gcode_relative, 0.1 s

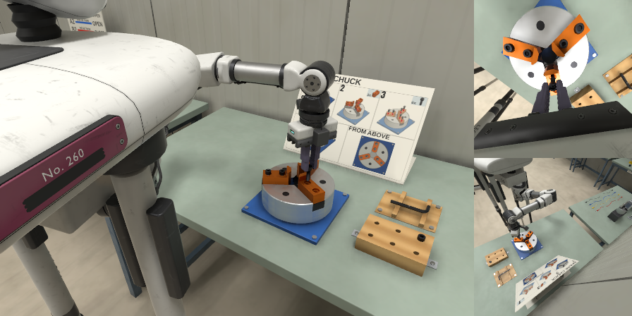R 556 -306 1014, 0 1 -100, 70 -71 0, 15. Base. Camera -150 -406 1463, 79 33 -52, 36 -93 -4

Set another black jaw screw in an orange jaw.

G91 G1 X0.0 Y-0.1 Z-2.0 A0.0 B0.0 C0.0 S0.0
